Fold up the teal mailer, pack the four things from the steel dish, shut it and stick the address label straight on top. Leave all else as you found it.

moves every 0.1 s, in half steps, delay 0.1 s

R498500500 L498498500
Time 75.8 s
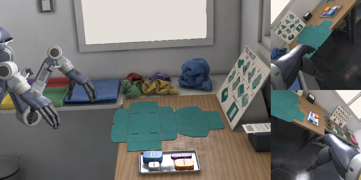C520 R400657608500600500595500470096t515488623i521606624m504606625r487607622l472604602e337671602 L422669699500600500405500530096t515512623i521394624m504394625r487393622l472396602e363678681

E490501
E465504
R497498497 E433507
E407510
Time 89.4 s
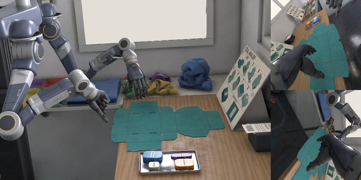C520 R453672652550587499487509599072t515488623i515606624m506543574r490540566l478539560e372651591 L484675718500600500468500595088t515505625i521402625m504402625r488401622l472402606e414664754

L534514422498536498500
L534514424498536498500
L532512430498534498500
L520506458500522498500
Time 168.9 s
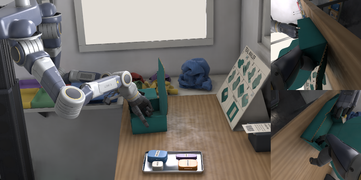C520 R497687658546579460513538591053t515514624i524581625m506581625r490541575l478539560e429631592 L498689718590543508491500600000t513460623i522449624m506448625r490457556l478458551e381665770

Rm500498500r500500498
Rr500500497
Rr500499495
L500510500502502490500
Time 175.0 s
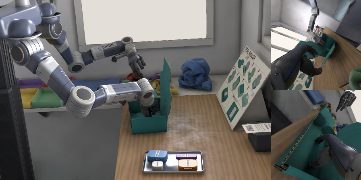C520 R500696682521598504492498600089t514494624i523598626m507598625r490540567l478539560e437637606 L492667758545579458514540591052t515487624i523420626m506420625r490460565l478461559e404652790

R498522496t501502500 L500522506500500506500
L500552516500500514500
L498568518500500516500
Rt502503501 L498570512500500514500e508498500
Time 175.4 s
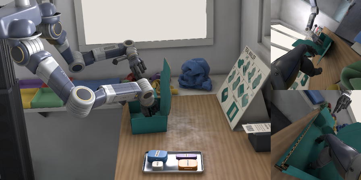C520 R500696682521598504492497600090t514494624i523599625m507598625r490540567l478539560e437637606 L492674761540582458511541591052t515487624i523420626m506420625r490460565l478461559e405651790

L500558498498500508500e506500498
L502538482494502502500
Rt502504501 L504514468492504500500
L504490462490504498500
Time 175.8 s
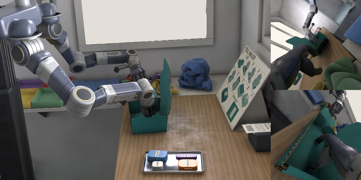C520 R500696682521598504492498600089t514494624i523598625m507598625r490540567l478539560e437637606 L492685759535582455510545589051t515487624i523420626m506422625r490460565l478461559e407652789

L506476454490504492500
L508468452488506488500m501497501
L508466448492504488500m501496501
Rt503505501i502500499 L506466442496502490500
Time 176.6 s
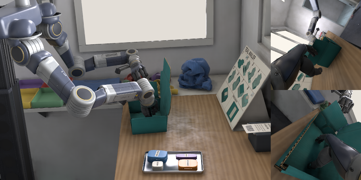C520 R500696682521598503492498600089t515494624i524599625m507598625r490540567l478539560e437637606 L494673736542573446520550584053t515487624i523420626m507418626r490460565l478461559e407656783

Rt502505502 L506498436e506508482
L506506438e506508482
L506514442502498500500m499500499e504508484
Rt503505501 L504520446504498500500
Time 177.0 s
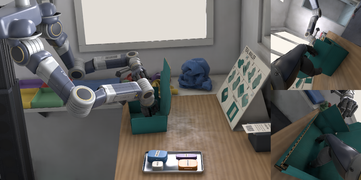C520 R500696682521598504492498600089t515495625i524599625m507598625r490540567l478539560e437637606 L495673724543572446521551584051t515487624i523421625m507420626r490460565l478461559e408658779

Ri501499501 L500534458512494502500i501496500
L498546470520488502500
Rt503506500 L498536484518490500500i501496500
Rt502504500
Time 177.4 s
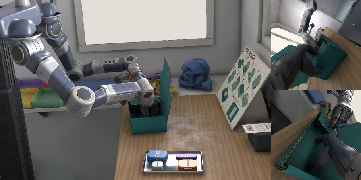C520 R500696682521598504492498600089t515495625i524599626m507598625r490540567l478539560e437637606 L495681715545578456515542590052t515487624i524419625m506420625r490460565l478461559e407660776

Rt501505501i500498500m500498500r500500499l500500499
Rt500509502i500495501m500495501r500500497l501500497 Li500501500
Rt500507501i500496500m500497500 L500502500
Rt501505501i500497500m500500501r500500497l501500497 L498506500510494502500i500502500
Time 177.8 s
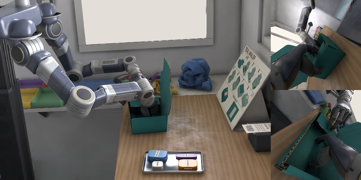C520 R500696682521598504492498600087t514495624i523599626m507595625r490540565l479539558e437637606 L495682715545579458514540590053t515487624i524417625m506420625r490460565l478461559e406660775

Rt501504501i500498500m500502500r500500497 L496512502524488502500
Rt501504501r500501498l500501499 L494512502532484502500i501503500
Rt501503501m500501500 L494510502534482504500
Rr500501500l500500501 L494510502534482504500i501504500
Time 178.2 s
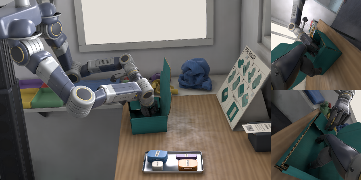C520 R500696682521598504492498600088t514494624i523599625m507597626r490540562l479540556e437637606 L494684716547585477505523597053t515487624i524418625m506420625r490460565l478461559e404661775

Rm500501500r500500501 L494510502532484502500
L494510502532484502500e514494508
Rr500500501l500500501 L496508504534484504500i500503501m501500501e522490508
Rt501504501m500499500 L496508506534482504500e526490500
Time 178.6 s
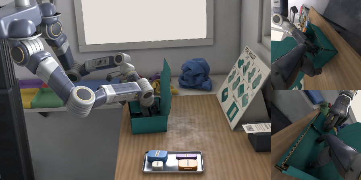C520 R500696682521598504492498600089t514494624i523599625m507597626r490540563l479540557e437637606 L493686718547588505492499600052t515487624i524420625m506420625r490460565l478461559e405660776

Rt501505501i501498501 L496510504532482502500
Rr500500499l500500499 L498508506532484502500i500501500
L496506506534484504500
Rt501506501i501497501m500499500r500500498 L498504510530484502500
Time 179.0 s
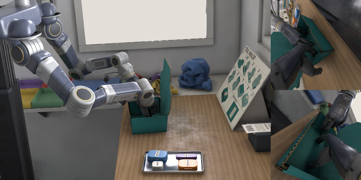C520 R500696682521598504492498600088t514495625i523599625m507597626r490541563l478540557e437637606 L492687720542585533479474594052t515487624i524421626m507420626r490460565l478461559e412658775

Rl501500498 L500502516526486502500
Rr499501498 L498502518518490502500i499501499
Rl500501498 L498500520
L500502520m499502499
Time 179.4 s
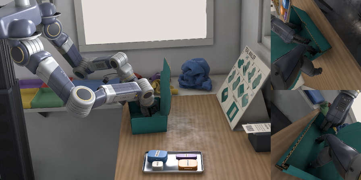C520 R500696682521598504492498600087t514495625i523599625m507596626r490541561l479540555e437637606 L491687722538579549472460587054t515487624i524418626m507418626r490460565l478461559e418656774

Rt501504501 L500504518500500500500m499504499
Rl501500501 L502510516498502500500i500507500m499506499
Rm500501500 L502518512496502500500i500509500m500507499
Rt501505501 L502524510494502500500i500509500m500508500
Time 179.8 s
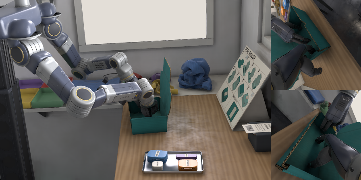C520 R500696682521598503493498600087t514496625i523600625m507596626r490541560l479541554e437637606 L491688723539579547473461588056t515487624i524416625m506416625r490460565l478461559e416657775

Rt501506501i500496501m500499500 L502528512496502502500i500508500r500499501
Rt501507501i500495501r500500499l500500499 L500528514m500506500r500499502
Rt502508501m500498500r500501498l500500498 L500526514502500504500
Rt502507501 Lr500500504
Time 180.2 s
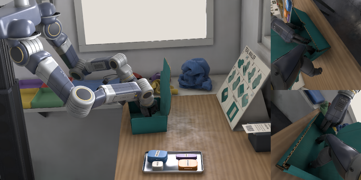C520 R499696682521598503493498600087t513496625i522600625m507595626r490541560l478541554e437637606 L491689723541580543474465590052t515487624i524420625m506420625r490460563l478461559e413658775

Rt502505501i501496501m500501500
Rt502503501m500502500l501500500
R500506504i501497501r500499502l501500501 L500514508m501503500r499500505
R500482510t502502500i501497500l500499502 L500504500r499499505
R498444514t501504501r500499503l500499502e514474490 L502488496494504504500i499504500r499499505
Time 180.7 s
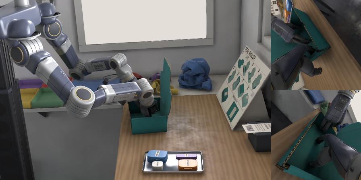C520 R499696682521598503492499600087t514496625i522600625m507596626r490542559l479541553e437637606 L491689722541581543474465590051t515487624i524421625m506421625r490461564l478461559e413658775

R496406508t500497499i501501499m500502499r500499503l500499503e518458480 L502468498482512500500m500501500
R492400492500504500500m500502500e510458474 L500450494474514500500i500497500m499497500r500499500
R494510500500500500500r500500502e500506506 L494502498504498500500i501496500r500500498
Rr500500502l500500502 Li501496500
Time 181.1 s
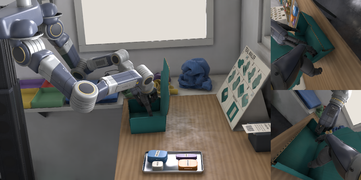C520 R499680683520598503493499600087t515496625i524598625m507598625r490541563l478539557e439630602 L492683721542585531480475595048t515487624i523424625m507422625r490460569l478461559e413657777

Rr500500502 Lm500499500
Rr500500502
Rl501500501
R496498500l501500501 L496498500498500500500
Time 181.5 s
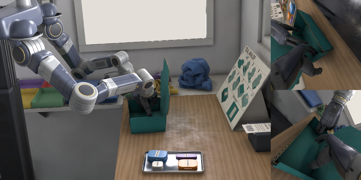C520 R500686684520598503492499600088t515495624i524598625m507599626r490541565l478539558e439633604 L492687722541583538477469592051t515487624i524420625m506420625r490460567l478461559e414658775

R496476494500504498500 L498486498490504500500
R496448490502506498500 L500472494482508500500
R496438486502508500500 L500464494480510502500
R494442484500510502500e500474478 L500464496478510504500
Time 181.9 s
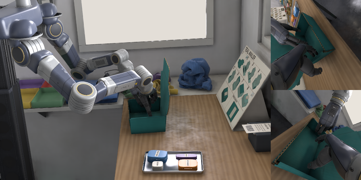C520 R499681683521598503494498600088t515495624i524598625m507599626r490541566l479539559e438631601 L492684721541586531480475595051t515487624i524420625m506420625r490460567l478461559e413658776

R494460470502518502500e486482468 L504458500476508508500
R490482452504528502500 L510450508476506514500
R488494442504534504500 L514452538486498518500
R490494442502536504500 L518458570496488516500
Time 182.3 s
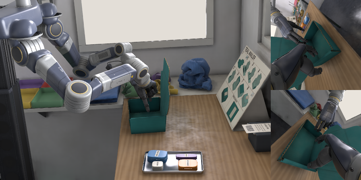C520 R498672677520598502506497600088t515495624i524599625m507599626r490541566l479539559e434628594 L493676720538591515486489598052t515487624i524420625m506420625r490460567l478461559e416654779

R490496444502536504500 L518462588500484516500
R490498444504534504500e456506468 L516464592502482516500
R490498444504534502500e456504470 L516464592502482516500
R490496444502536502500 L514464590502482518500
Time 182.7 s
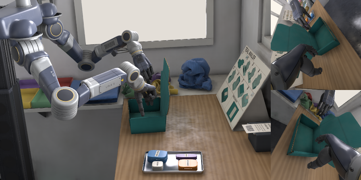C520 R496671664518598500533495594088t515495624i524599625m507599626r490541566l479539559e424630586 L497667735525596514479491597052t515487624i524420625m506420625r490460567l478461559e421648786

R490498446502536504500 L514464590504482518500
R492498444502534504500 L516466586504484514500e520452530
R492498444504534504500 L510478554502490508500
R490496444504534504500 L502492520500496504500
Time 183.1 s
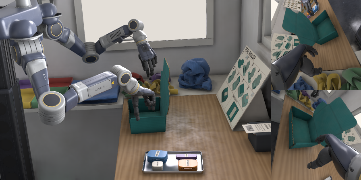C520 R494671650515599497560494580088t515495624i524599625m507599626r490541566l479539559e413632581 L501658758509598519466485593052t515487624i524420625m506420625r490460567l478461559e425638792

R488496444502534504500 L498498500
R490498444502536504500
R490498442502536504500e464504492
R490496442502534502500e466502492 L498500500
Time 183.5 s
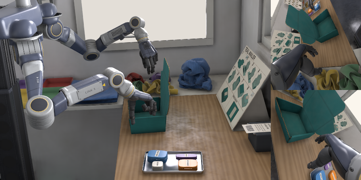C520 R492670638511599497579494561088t515495624i524599625m507599626r490541566l479539559e404634579 L501657760507598519465485592052t515487624i524420625m506420625r490460567l478461559e426637793

R490496442502534502500e468504494
R490496442504534504500
R492496440504534504500
R492496442502536504500
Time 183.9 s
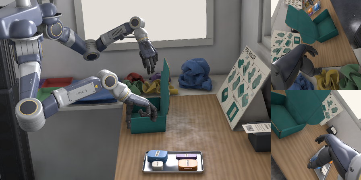C520 R490669625508600497593494537088t515495624i524599625m507599626r490541566l479539559e396635578 L501657760507598519465485592052t515487624i524420625m506420625r490460567l478461559e426637793

R492496444502536504500
R492498444502534504500
R492498444502534502500
R490494444502536502500e488498498
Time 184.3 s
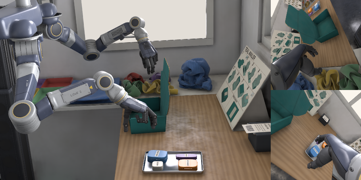C520 R488669612504600498599497511088t515495624i524599625m507599626r490541566l479539559e391637578 L501657760507598519465485592052t515487624i524420625m506420625r490460567l478461559e426637793

R490494442504536504500
R490496444504532504500
R492498464502520502500
hold
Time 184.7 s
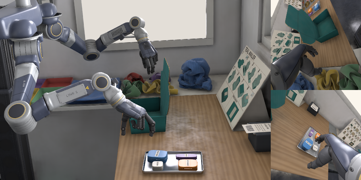C520 R486668599501600500599499484088t515495624i524599625m507599626r490541566l479539559e388638578 L501657760507598519465485592052t515487624i524420625m506420625r490460567l478461559e426637793

R498500500498502500500
hold
hold
hold
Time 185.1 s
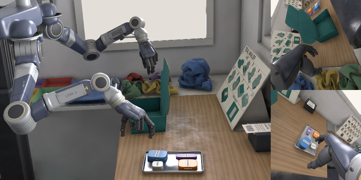C520 R486668598501600500598499480088t515495624i524599625m507599626r490541566l479539559e387638579 L501657760507598519465485592052t515487624i524420625m506420625r490460567l478461559e426637793

R498498500
L496498502
R500498502 L496498504
R500498502
hold
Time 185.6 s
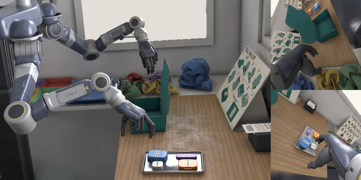C520 R486668598501600500598499481088t515495624i524599625m507599626r490541566l479539559e388638578 L501657761507598519465485592052t515487624i524420625m506420625r490460567l478461559e426637793

hold
B500500501
B503493505
B508480512
B513467520
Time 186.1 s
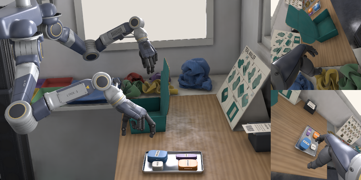C520 R487668598501600499598499481088t515495624i524599625m507599626r490541566l479539559e389638578 L500657761507598519465485592052t515487624i524420625m506420625r490460567l478461559e425637793

R502506488 B517459524
B517459523
B514467519
B508481512
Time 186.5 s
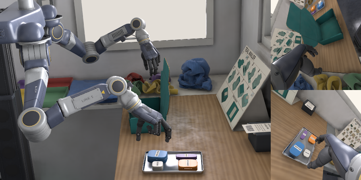C520 R500669589501600500599499488088t515495624i524599625m507599626r490541566l479539559e403638563 L503657752505598520459484590052t515487624i524420625m506420625r490460567l478461559e426637780

hold
hold
hold
hold
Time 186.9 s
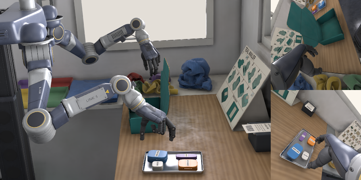C520 R504667589501600499599499490088t515495624i524599625m507599626r490541566l479539559e408638559 L503657752505598519456485589052t515487624i524420625m506420625r490460567l478461559e425637777

hold
hold
hold
hold
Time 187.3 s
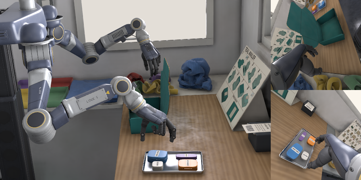C520 R504668587501600500599499490088t515495624i524599625m507599626r490541566l479539559e408638559 L504657751505598520457484589052t515487624i524420625m506420625r490460567l478461559e426637777

hold
hold
R496536498t500509500i500490500m500492499
R494570497500500502500t500513500i500486500m500489499
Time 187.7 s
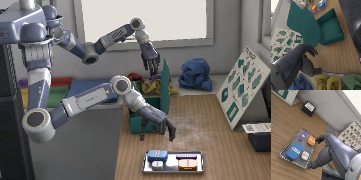C520 R504669588501600500599499490088t515495624i524598625m507598626r490541566l479539559e408638559 L503657751505598520457485589052t515487624i524420625m506420625r490460567l478461559e425637777

R496566498t500512500i500487500m500488500
R498546500t500505500m500495500
R496524502t500505500i500496500m500495500
Rm500498500e500498498
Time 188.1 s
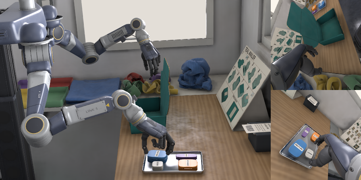C520 R504682587500600500599500490062t515508624i524583625m506586625r490541566l479539559e404644563 L503657751505598520457485589052t515487624i524420625m506420625r490460567l478461559e426637777

R498498500t501517499i499492500m500492499r500500498l500500499
Rt500503500i500498500m500498500r500499500l500500501
Rt500498500i500502500
Ri500504500l500500501
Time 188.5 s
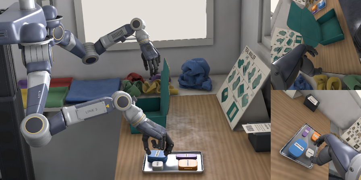C520 R503682587500600500599500490045t515519624i524578625m506580624r490541565l479539559e404644563 L503657751505598520457485589052t515487624i524420625m506420625r490460567l478461559e426637777

R498498500r500500501
R498498498
hold
hold
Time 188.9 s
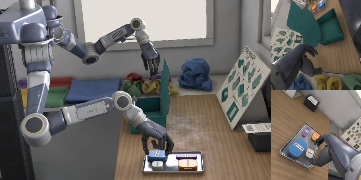C520 R503682587500600500599500490055t515512624i524582625m507582625r490540566l478539560e404643563 L503657751505598520457485589052t515487624i524420625m506420625r490460567l478461559e426637777

hold
R498522498500498500500
R498546496500496500500
R496548496
R496540498
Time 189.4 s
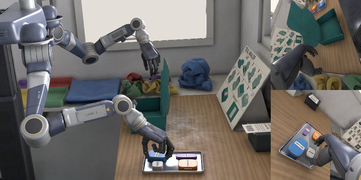C520 R504686587500600500600500491055t515512624i524582625m507582625r490540566l478539560e403645564 L503657751505598520457485589052t515487624i524420625m506420625r490460567l478461559e426637777

R496530500
R498522502
R498510500
hold
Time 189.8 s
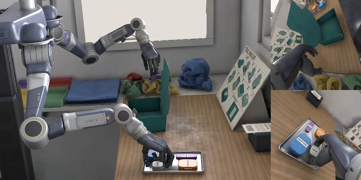C520 R503695586500600500600500492055t515512624i524582625m507582625r490540566l478539560e401648567 L503657751505598520457485589052t515487624i524420625m506420625r490460567l478461559e426637777

hold
hold
Rt500506500i500495500m500495500
hold
Ri500495500
